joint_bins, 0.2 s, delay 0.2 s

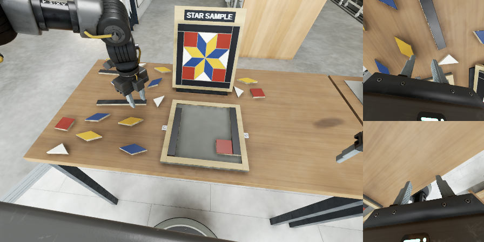R joints 128 70 -128 126 -81 9 -14, 380 -450 85, 0 1 -100, -39 -92 0, 62. L joints 110 29 -116 98 -71 15 37, 547 241 77, 0 0 -100, 86 -51 0, 41. Torso joints 682. Base. Head 8 52. Camera 125 10 524, 61 9 -79, 14 -99 0

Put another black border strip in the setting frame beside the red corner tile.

129 128 128 128 127 129 128 144 129 133 123 115 128 132 139 96 126 128 128 128 128 128
